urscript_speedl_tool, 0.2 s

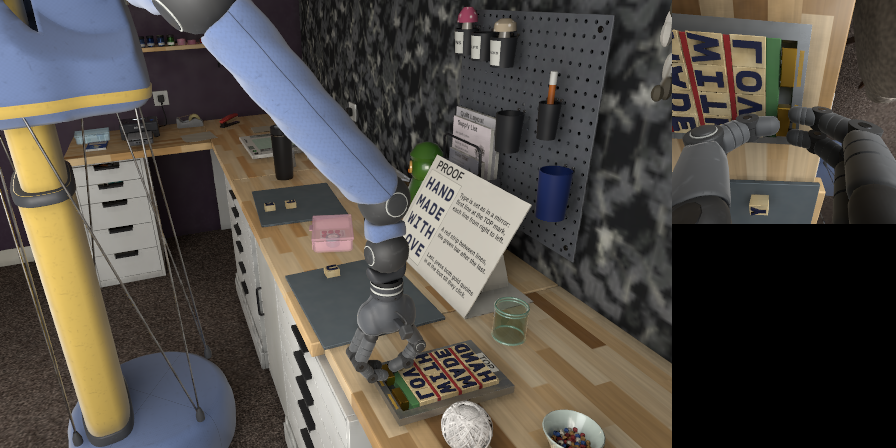R 73 686 813, 0 100 0, -95 0 -32, 8, tips 0 -17 159, 15 14 161, -15 14 160. Base. Camera 1460, -2 41 91, 100 4 0

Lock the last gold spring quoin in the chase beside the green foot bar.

speedl(in_tool([-0.001, 0.003, 0.009, 0.00, 0.00, 0.02]), a=5)
rq_move(255)
set_thumb([0.000, -0.021, 0.013])
set_index([0.000, 0.015, 0.007])
set_middle([0.000, 0.013, 0.008])
set_base([0.000, 0.000, 0.00])
